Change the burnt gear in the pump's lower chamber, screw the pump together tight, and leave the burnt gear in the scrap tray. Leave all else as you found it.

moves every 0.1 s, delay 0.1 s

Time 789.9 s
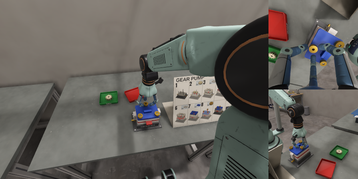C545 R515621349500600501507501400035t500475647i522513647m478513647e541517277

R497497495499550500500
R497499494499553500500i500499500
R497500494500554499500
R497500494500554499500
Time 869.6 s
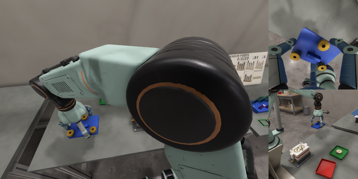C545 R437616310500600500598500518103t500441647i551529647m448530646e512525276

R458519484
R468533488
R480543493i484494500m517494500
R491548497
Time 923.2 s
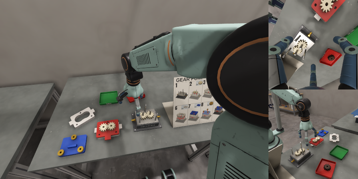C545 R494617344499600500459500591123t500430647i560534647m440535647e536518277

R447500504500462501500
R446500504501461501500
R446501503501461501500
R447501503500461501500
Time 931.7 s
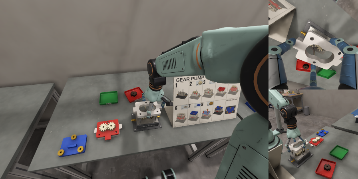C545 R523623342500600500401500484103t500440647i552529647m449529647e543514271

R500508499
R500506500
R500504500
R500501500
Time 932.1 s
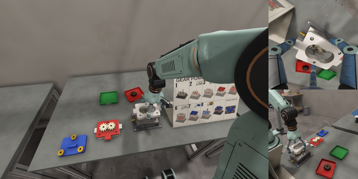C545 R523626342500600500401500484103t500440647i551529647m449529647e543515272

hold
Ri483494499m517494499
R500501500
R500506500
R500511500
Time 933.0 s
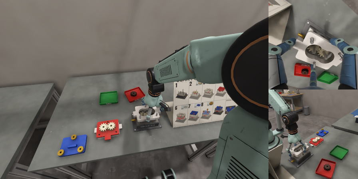C545 R522633342500600500401500484103t500440647i551529647m449530647e542516277

R500511499
R500509500
R500505500
hold
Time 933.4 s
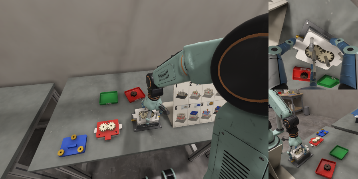C545 R522639342500600500401500484103t500440647i551529647m449530647e541518280

hold
R500500500t500506501i487496500m513496500
Rt500502500i496499500m504499500
Rt500499500i501500500m499500500
Rt500497500i503502500m497501500
Rt500495500i504502500m496502500
Rt500491500i508505500m492505500
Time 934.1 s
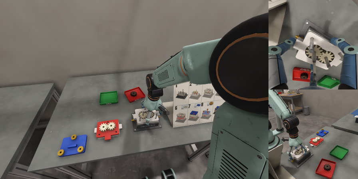C545 R522639342500600500401500484108t500438647i554530647m446530647e541518280

Rt500493500i506504500m494504500
hold
hold
hold
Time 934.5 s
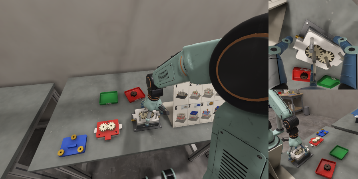C545 R522639342500600500401500484123t500430647i560534647m440534647e541518280

hold
hold
R500492500t500498500i502502500m497502500
R500482500
R500468500i502501500
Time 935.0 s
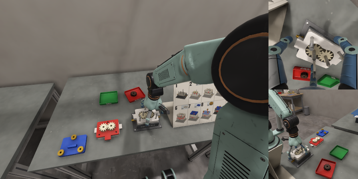C545 R522637342500600500401500484126t500429647i561535647m439535647e541518279

R499459500500501500500
R498461499500503500500
R495470499499506500500
R484483496499519500500
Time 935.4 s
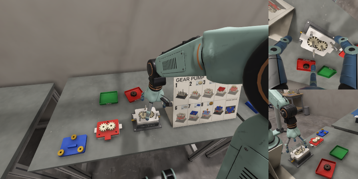C545 R522620341500600500401500488129t500428647i562536647m437536647e543514270

R472493492500533500500
R464498489500543500500
R461500488500549500500
R458501487500552500500
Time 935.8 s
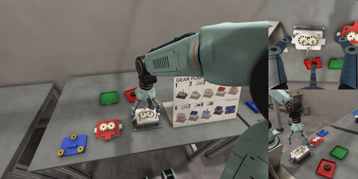C545 R509617337500600500409500541129t500428647i562536647m437536647e543514268

R459501487499551500500
R458501487500552501500
R457500487500553501500
R457501486500553500500
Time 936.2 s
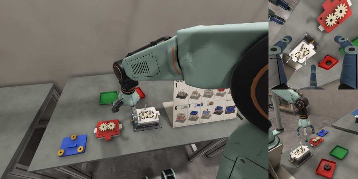C545 R490617331500600501465500594129t500428647i562536647m437536647e539515270

R458503487500551500500
R459511488500550501500
R465521489500544501500
R475534492500532501500
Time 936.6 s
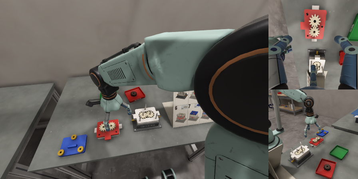C545 R472621326501600500540500592129t500428647i562536647m437536647e531517274

R486541496500517501500
R495534498500507501500
R499523499
R501511500
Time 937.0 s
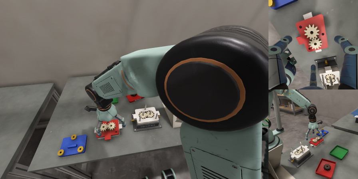C545 R467636324500600500560500580129t500428647i562536647m437536647e523522280

R501503500500500500500
R500500500
hold
hold
hold
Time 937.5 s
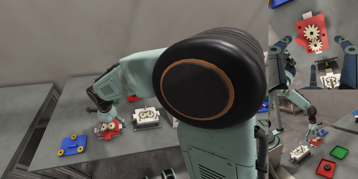C545 R467637324500600500560500580129t500428647i562536647m437536647e522523281

R500506500
R500513500
R499518500
R499521500
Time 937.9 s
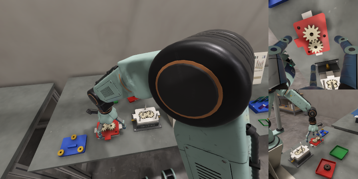C545 R467641324500600500560500580129t500428647i562536647m437536647e521524282

R500520500
R501514500
R501508500
hold
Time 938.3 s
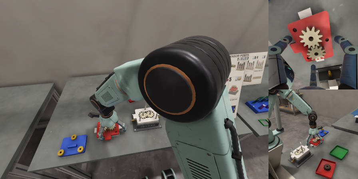C545 R467649324500600500560500580129t500428647i562536647m437536647e517527285

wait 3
Rt500506500i496498500m504498500
hold
Ri496498500m504498500
Ri496498500m504498500
Rt500501500i496498500m504497500
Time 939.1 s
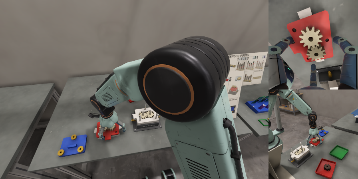C545 R467649324500600500560500580119t500433647i559534647m441534647e517527285

Rt500498500i496498500m504497500
Rt500496500i496498500m504497500
Ri496498500m504498500
Ri500499500m504498500
Ri501500500m504498500
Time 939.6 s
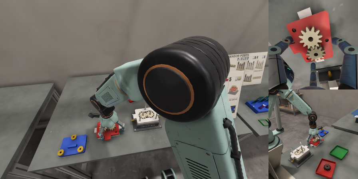C545 R467649324500600500560500580113t500431647i554532647m446531647e517527285

Rm504498500
Rm504498500
Rm504497500
Rm504497500
Rm504497500
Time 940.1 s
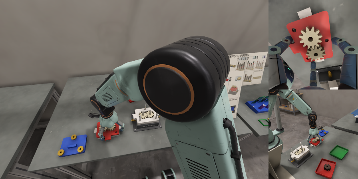C545 R467649324500600500560500580109t500430647i555532647m453527647e517527285

Rm504498500
Rm505498500
Rm505498500
Rm504498500
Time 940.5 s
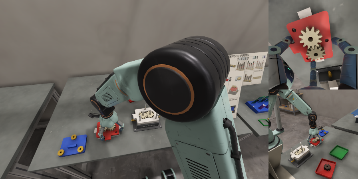C545 R467649324500600500560500580106t500430647i555532647m457525647e517527285

Rm504497500
Rt500508500i496498501m503498500
Rt500513500i491495501m507496499
Rt500516500i485492500m512493497
Rt500514500i483490500m515491497
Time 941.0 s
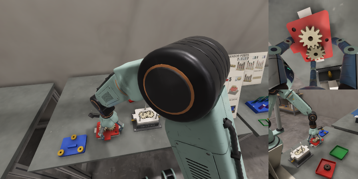C545 R467649324500600500560500580100t500435647i554531647m460523647e517527285

Rt500512500
hold
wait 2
R500492500
R500483500
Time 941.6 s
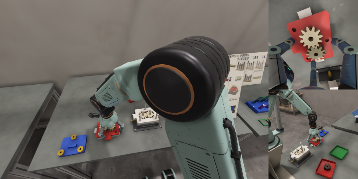C545 R467649324500600500560500580097t500437646i553531647m461523646e517527285

R500469500
R501457500
R505452502
R512453504
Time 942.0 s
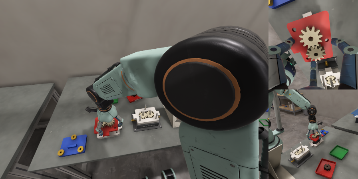C545 R467633324500600500560500580097t500437646i552531647m461523646e522522280

R526464507
R538476510
R546488512500501500500
R548496513
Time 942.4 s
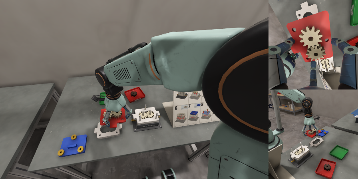C545 R480619328499600500560500580097t500437646i552531647m461523646e533517273

R549499513
R549500513
R550500514
R549500514500501499500i485490500m514493498
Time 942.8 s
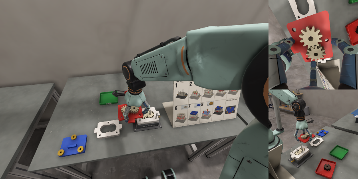C545 R502619333499600500561501579097t500437646i552531647m461523646e541514269

R545501512
R539501510
R526504507
R513507504
